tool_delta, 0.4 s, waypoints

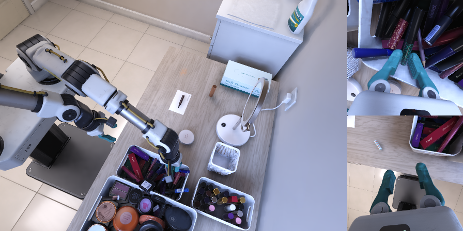R -167 696 300, 49 87 2, 4 0 -100, 38. L 60 809 207, 19 96 -20, -93 24 27, 11. Camera 1640, 7 88 47, 100 -7 0

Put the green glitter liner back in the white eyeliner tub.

L499500502500500500490
